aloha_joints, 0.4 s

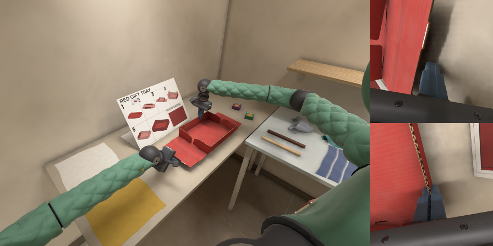R joints 81 35 -85 82 86 -86 -67, 899 -161 70, -3 7 -100, 91 42 0, 2. L joints 60 58 -80 124 -111 41 -91, 661 112 19, 29 -65 -71, -29 64 -71, 0. Torso joints 625. Base. Camera 79 349 701, 73 -36 -58, -42 -91 3
[1.048, 1.011, -1.392, 2.156, -1.942, 0.709, -1.591, 0.00, 1.410, 0.604, -1.485, 1.438, 1.502, -1.508, -1.173, 0.02, 0.625, 0.000, 0.000, 0.000]

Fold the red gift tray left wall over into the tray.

[1.049, 0.996, -1.390, 2.150, -1.951, 0.717, -1.579, 0.00, 1.409, 0.606, -1.484, 1.439, 1.506, -1.504, -1.175, 0.00, 0.626, 0.000, 0.000, 0.000]
